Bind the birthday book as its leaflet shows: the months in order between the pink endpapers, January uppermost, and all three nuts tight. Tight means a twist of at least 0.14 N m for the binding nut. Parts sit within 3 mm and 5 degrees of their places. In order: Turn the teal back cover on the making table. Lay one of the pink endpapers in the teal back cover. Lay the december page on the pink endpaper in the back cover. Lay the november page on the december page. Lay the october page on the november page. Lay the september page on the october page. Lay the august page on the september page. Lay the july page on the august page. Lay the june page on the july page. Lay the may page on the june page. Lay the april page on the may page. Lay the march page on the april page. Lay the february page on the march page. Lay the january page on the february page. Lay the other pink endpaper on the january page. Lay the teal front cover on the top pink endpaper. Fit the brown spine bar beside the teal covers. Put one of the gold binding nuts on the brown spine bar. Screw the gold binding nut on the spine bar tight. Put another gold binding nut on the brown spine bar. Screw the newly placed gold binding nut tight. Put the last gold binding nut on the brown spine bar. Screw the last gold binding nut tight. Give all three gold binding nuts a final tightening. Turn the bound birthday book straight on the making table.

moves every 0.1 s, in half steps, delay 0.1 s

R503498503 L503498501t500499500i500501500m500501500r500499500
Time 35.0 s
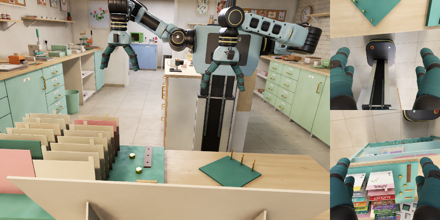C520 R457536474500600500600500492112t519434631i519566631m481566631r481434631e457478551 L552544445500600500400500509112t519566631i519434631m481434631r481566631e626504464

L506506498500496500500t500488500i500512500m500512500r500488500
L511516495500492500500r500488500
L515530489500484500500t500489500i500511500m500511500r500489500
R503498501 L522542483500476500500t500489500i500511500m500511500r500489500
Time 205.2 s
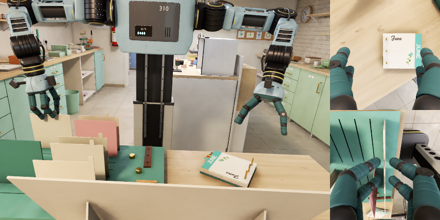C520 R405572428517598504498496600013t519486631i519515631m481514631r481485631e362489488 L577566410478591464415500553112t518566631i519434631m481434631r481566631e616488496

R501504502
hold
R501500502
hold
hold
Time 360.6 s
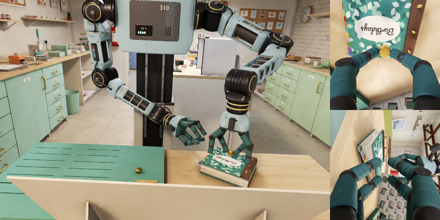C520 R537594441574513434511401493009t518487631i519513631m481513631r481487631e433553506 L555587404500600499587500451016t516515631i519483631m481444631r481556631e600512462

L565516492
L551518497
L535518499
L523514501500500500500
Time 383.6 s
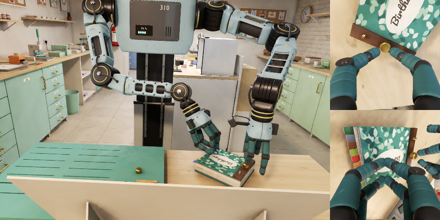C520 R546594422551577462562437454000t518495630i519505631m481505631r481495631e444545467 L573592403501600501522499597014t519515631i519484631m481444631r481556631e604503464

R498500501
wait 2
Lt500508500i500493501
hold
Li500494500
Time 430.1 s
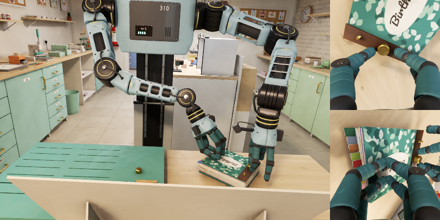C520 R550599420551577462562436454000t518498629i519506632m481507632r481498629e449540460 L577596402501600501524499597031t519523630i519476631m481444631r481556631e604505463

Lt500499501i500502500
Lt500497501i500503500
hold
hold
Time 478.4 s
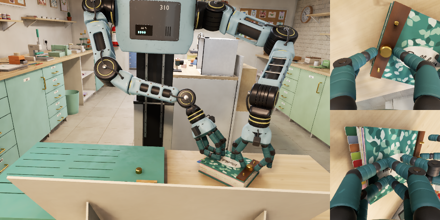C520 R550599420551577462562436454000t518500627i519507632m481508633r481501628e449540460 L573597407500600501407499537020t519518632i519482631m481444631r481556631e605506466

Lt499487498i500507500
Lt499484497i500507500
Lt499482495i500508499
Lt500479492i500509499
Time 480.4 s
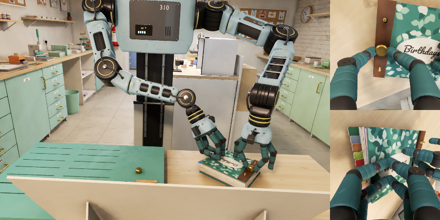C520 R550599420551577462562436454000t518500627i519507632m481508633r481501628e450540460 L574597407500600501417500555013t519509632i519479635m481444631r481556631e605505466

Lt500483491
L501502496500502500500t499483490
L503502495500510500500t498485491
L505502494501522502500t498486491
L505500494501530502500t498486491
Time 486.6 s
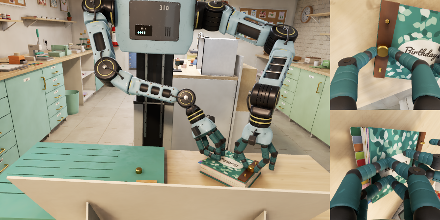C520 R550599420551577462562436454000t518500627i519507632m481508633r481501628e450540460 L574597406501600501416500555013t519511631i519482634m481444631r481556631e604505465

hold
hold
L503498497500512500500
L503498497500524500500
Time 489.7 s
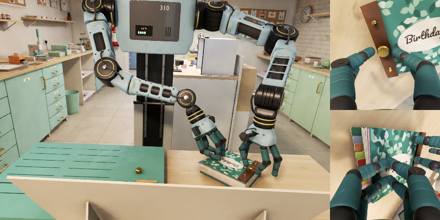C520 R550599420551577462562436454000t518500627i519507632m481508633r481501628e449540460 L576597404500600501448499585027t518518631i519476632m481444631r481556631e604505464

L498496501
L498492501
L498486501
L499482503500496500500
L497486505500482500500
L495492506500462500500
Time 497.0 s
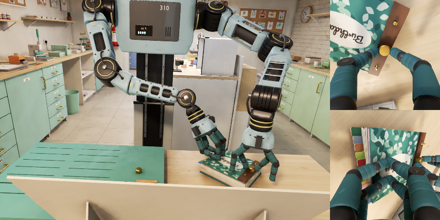C520 R550599420551577462562436454000t518500627i519507632m481508633r481501628e449540460 L570596396500600499592500460015t518514631i519483632m481444631r481556631e599512461

L492498509500544500500t500488495
Lt501491498i500506498
L498502507500508500500
L497504505
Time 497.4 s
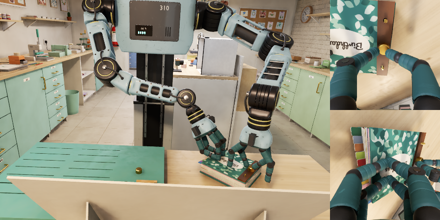C520 R550599420551577462562436454000t518500627i519507632m481508633r481501628e449540460 L569595396500600499579499438008t518508628i519483632m481444631r481556631e599511461

Lt501507504
Lt502512505i500505498
L498506507501508502500t503515506
L498508507501526502500t503517505i500503498
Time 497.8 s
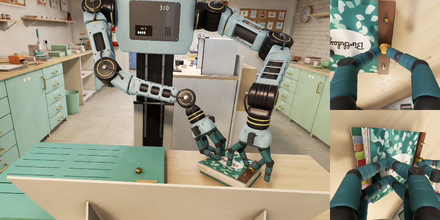C520 R550599420551577462562436454000t518500627i519507632m481508633r481501628e450540460 L569595396500600499578499437010t519512631i519487631m481444631r481556631e599511461

L494506508500548500500
L493504511500568500500t499495499i500503499
L492502513500582500500t498489497
L494500514500592500500t498489497
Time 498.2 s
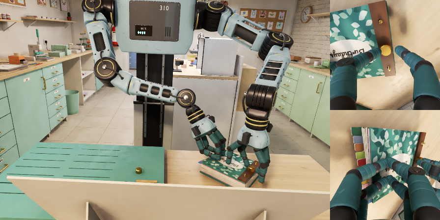C520 R550599420551577462562436454000t518500627i519507632m481508633r481501628e449540460 L568596398500600500557500418019t520521634i519487630m481444631r481556631e599511461

L496500514500596500500t499493497
L497500516500598500500t499490496
L498500515500598500500t498487494
L501500516500594500500t498486494
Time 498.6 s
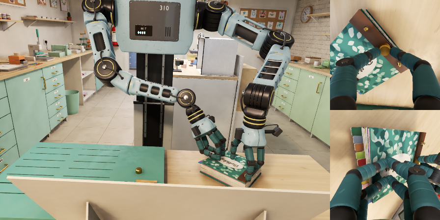C520 R550599420551577462562436454000t518500627i519507632m481508633r481501628e449540460 L567596400499600500506500400013t519514631i519485630m481444631r481556631e600510462

L503502518500586500500t499487494
L503504516500576500500t500491497
L502506514501558502500t502497501
hold
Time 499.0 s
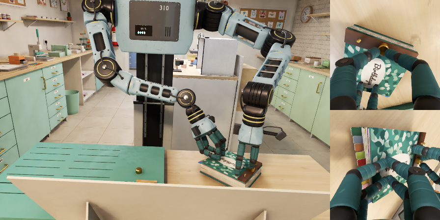C520 R550599420551577462562436454000t518500627i519507632m481508633r481501628e450540460 L567595402500600499459499409007t518507628i519484631m481444631r481556631e602509463

hold
hold
L501508504
hold
L501508504502502499500
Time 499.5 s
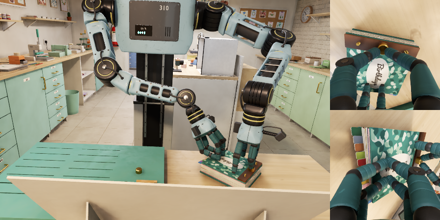C520 R550599420551577462562436454000t518500627i519507632m481508633r481501628e450540460 L567595402499600499450499414006t519507629i519485631m481444631r481556631e602508463

L504508507502518499500
L505508511502538499500
L508508512503560501500
L510510513503576501500e504490501
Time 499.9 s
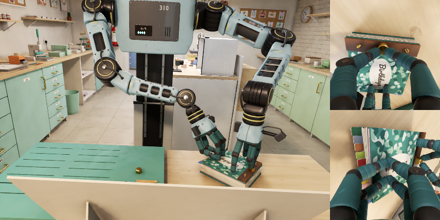C520 R550599420551577462562436454000t518500627i519507632m481508633r481501628e450540460 L568595403500600499439499421005t519507630i519486630m481444631r481556631e602508464

L512510513503586501500
L515508514502594499500
L516508512502596499500
L518510511502598499500
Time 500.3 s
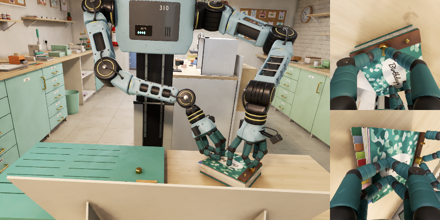C520 R550599420551577462562436454000t518500627i519507632m481508633r481501628e450540460 L569595404500600499408499460003t520507630i519488629m481444631r481556631e604506464

L518510509502596499500t498508502
L517510507504592499500t497512502
L516510503504582499500t496516502
L511508501504568499500t497514502
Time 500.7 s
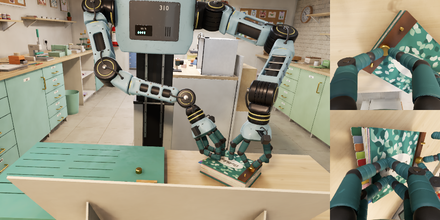C520 R550599420551577462562436454000t518500627i519507632m481508633r481501628e450540460 L572595405500600500401500513009t518515631i519490628m481444631r481556631e605505466

L504506501503544501500t500502500
Lt502493500
L498506501t502490499
L498506501502502499500t502492499
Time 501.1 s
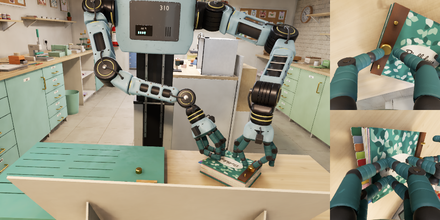C520 R550599420551577462562436454000t518500627i519507632m481508633r481501628e449540460 L574595405500600500407500537013t517520632i519491627m481444631r481556631e605505466

Lt501495499
Lt501493498
Lt500507499i500495499
Lt500512499
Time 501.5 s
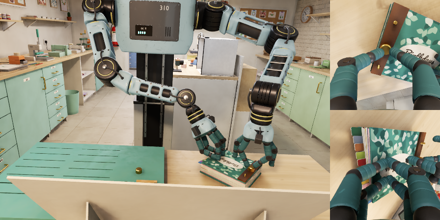C520 R550599420551577462562436454000t518500627i519507632m481508633r481501628e450540460 L574595405500600500407500538007t519514632i519491628m481444631r481556631e605505465

Lt499512499i500495499
Lt499506500i500495498
Lt500499501i500495498
Lt500496501i500493500
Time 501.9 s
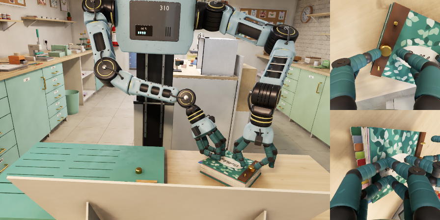C520 R550599420551577462562436454000t518500627i519507632m481508633r481501628e449540460 L574596405500600501407500538024t518526631i519486625m481444631r481556631e605505465

Lt500495500i500491503
Lt500496500i500496503
hold
Li500500502
Li500499502
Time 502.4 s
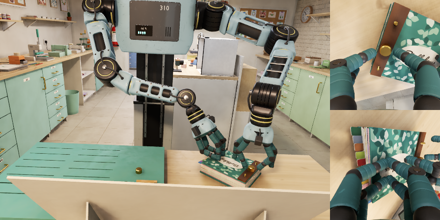C520 R550599420551577462562436454000t518500627i519507632m481508633r481501628e449540460 L574596405500600501407500537025t518520631i519479628m481444631r481556631e605505465

Li500499502
Li500498502
Li500498502
hold
L496500501
hold
L494502502
L494504502
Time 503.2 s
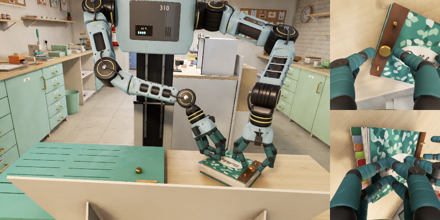C520 R550599420551577462562436454000t518500627i519507632m481508633r481501628e449540460 L574596405500600501407500537028t518520631i519476631m481444631r481556631e604505465

hold
L496504501
hold
hold
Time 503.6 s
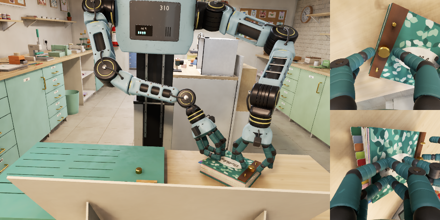C520 R550599420551577462562436454000t518500627i519507632m481508633r481501628e449540460 L573597405500600501407500537028t518520631i519476631m481444631r481556631e604506465

hold
L499498503
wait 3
Lt501491500i500506502
hold
Li500506501
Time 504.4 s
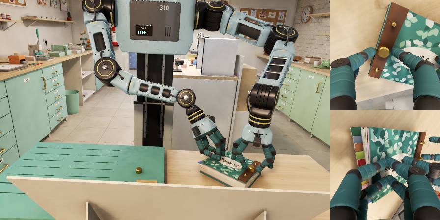C520 R550599420551577462562436454000t518500627i519507632m481508633r481501628e449540460 L573597405500600501407500537021t519516632i519478632m481444631r481556631e604506465

Lt500496499i500509499
Lt499494498i500510499
Lt499492497
Lt499490496i500509498
Lt500488495
Lt500487495
Lt501486494
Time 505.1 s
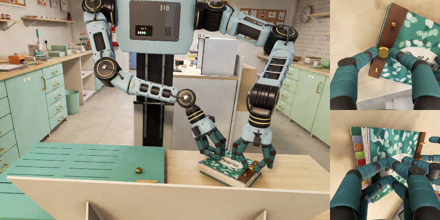C520 R550599420551577462562436454000t518500627i519507632m481508633r481501628e449540460 L573597405500600501407500537014t518512631i519482634m481444631r481556631e604506465

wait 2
L503498501500512500500
L504498501500522500500
L506500500500532500500
L506500498500536500500
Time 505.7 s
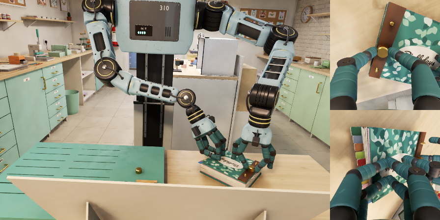C520 R550599420551577462562436454000t518500627i519507632m481508633r481501628e449540460 L573597405500600501409500540014t519511631i519481634m481444631r481556631e604506465

L506498498500538500500
L506498498500534500500
L504498499500524500500
hold
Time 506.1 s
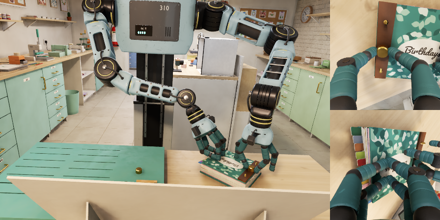C520 R550599420551577462562436454000t518500627i519507632m481508633r481501628e450540460 L574597405501600501418500558014t519511631i519481634m481444631r481556631e604505465

hold
hold
hold
L502498499501512502500
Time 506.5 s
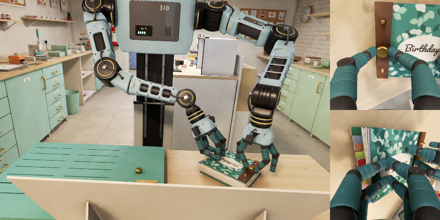C520 R550599420551577462562436454000t518500627i519507632m481508633r481501628e449540460 L574597405501600501423500564014t519511631i519481634m481444631r481556631e604505465

L503498497501524502500
L505498496500532500500
L505498494500536500500
L505498494500538500500
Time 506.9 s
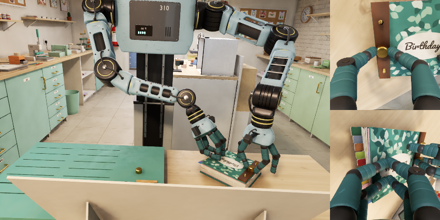C520 R550599420551577462562436454000t518500627i519507632m481508633r481501628e449540460 L575597405500600501430499572014t519511631i519480634m481444631r481556631e604505465

L505498494500536500500
L503498497498526501500
hold
hold
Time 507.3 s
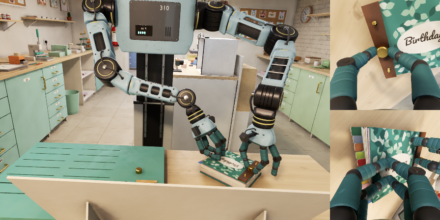C520 R550599420551577462562436454000t518500627i519507632m481508633r481501628e450540460 L575597404500600501445499584014t520511631i519480634m481444631r481556631e604505464

hold
hold
Lt500512500i500495500
Lt500510498i500492500
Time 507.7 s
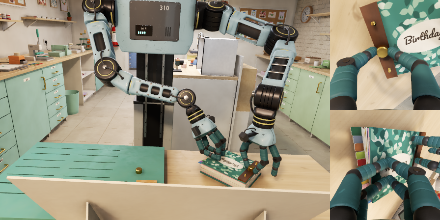C520 R550599420551577462562436454000t518500627i519507632m481508633r481501628e449540460 L575597404500600500447500585014t520511631i519480634m481444631r481556631e604505465

Lt500509497i500491500
Lt500506499i500496499
Lt499501501i500501498
Lt499499502
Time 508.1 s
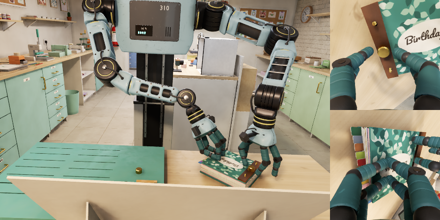C520 R550599420551577462562436454000t518500627i519507632m481508633r481501628e449540460 L576597404500600500447500585031t519520629i519473634m481444631r481556631e604505465

Li500502498
hold
Li500501499
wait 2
L497498503500488500500
L497498503500476500500
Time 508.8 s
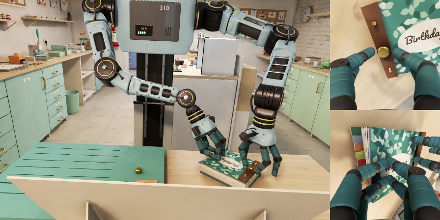C520 R550599420551577462562436454000t518500627i519507632m481508633r481501628e449540460 L576597404500600500447500585028t519520631i519476631m481444631r481556631e604505465

L495500506500464500500
L495500506500456500500
L494500506500450500500
L494498506500446500500
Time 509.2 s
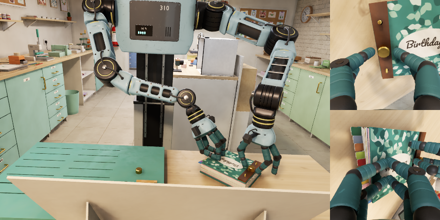C520 R550599420551577462562436454000t518500627i519507632m481508633r481501628e449540460 L575597404500600501434500575028t519520631i519476631m481444631r481556631e604505465

L492498507500448500500e499496496
L492498507500452500500
L491498505500460500500
L493500504500466500500
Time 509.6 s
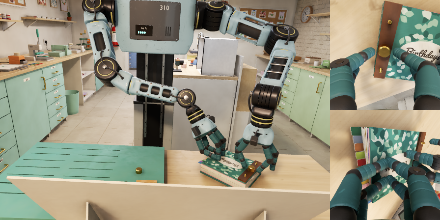C520 R550599420551577462562436454000t518500627i519507632m481508633r481501628e449540460 L574597405500600501413499549028t519520631i519476631m481444631r481556631e604505465

L494500502500478500500
hold
hold
hold
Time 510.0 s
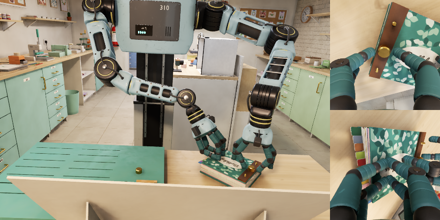C520 R550599420551577462562436454000t518500627i519507632m481508633r481501628e449540460 L573597405500600501407499538028t519520631i519476631m481444631r481556631e604505465

L499498503
hold
Lt500489501i500506502
hold
Li500506501
Lt500493498i500509499
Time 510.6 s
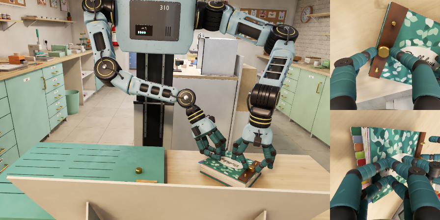C520 R550599420551577462562436454000t518500627i519507632m481508633r481501628e449540460 L573597405499600501408499538017t519513632i519480633m481444631r481556631e604505465

Lt500490497i500510499
Lt500487495i500510498
Lt500485494
Lt500484492
Lt501483491
Lt501482490
hold
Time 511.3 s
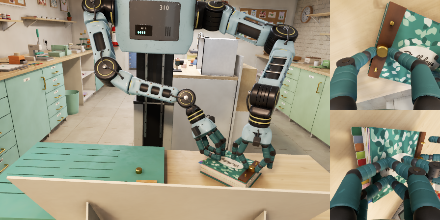C520 R550599420551577462562436454000t518500627i519507632m481508633r481501628e450540460 L573597406500600501408499538014t519510631i519480634m481444631r481556631e604505465

hold
hold
L504498499500516500500
L507498496500534500500
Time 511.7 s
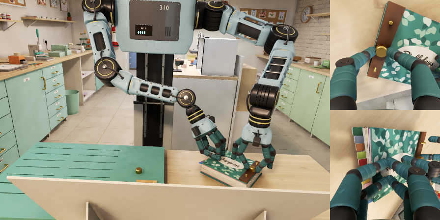C520 R550599420551577462562436454000t518500627i519507632m481508633r481501628e450540460 L573597406500600501408500539014t519509630i519479634m481444631r481556631e604505465

L509498495500548500500
L509498495500550500500
L507498496500536500500
hold
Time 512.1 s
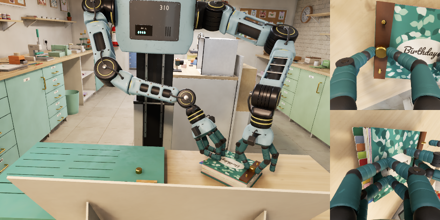C520 R550599420551577462562436454000t518500627i519507632m481508633r481501628e450540460 L574597405500600501420500560013t520508630i519479634m481444631r481556631e604505465

Lt498502502
L502496499t497503503
Lt496504503
Lt497500500
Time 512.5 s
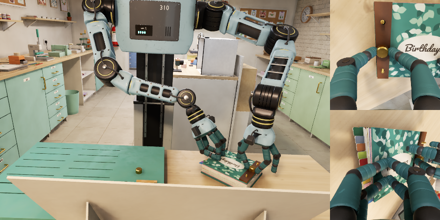C520 R550599420551577462562436454000t518500627i519507632m481508633r481501628e450540460 L575597405500600501424500564015t518511632i519481634m481444631r481556631e604505465

L499498503500510500500t499497498
L500500500500528500500t502493496
L501500497500542500500t504491494
L503498495500552500500t505489493
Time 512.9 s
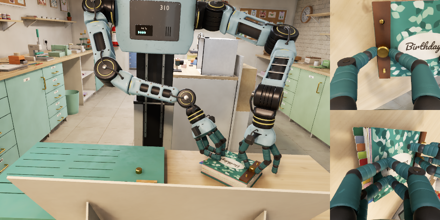C520 R550599420551577462562436454000t518500627i519507632m481508633r481501628e449540460 L575597404500600501429499570014t517512632i519482634m481444631r481556631e604505465

L501498496500544500500t504488493
L499496496500530500500t502487494
Lt499487496
Lt496487497
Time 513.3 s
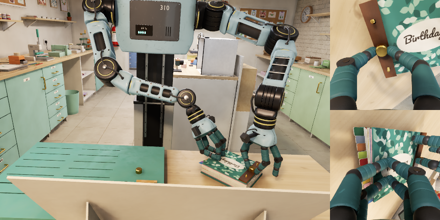C520 R550599420551577462562436454000t518500627i519507632m481508633r481501628e449540460 L576597404501600501447500585013t522509629i519480634m481444631r481556631e604505464

hold
hold
Lt500510500i500498500
Lt501508498i500497500
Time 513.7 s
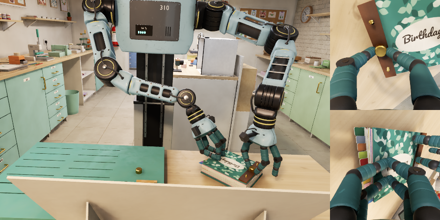C520 R550599420551577462562436454000t518500627i519507632m481508633r481501628e449540460 L576597404501600501448499585014t519508631i519479634m481444631r481556631e604505464

Lt502508497i500497500
Lt501509499i500497500
Lt500505501i500500499
L499500503t499502502i500500498
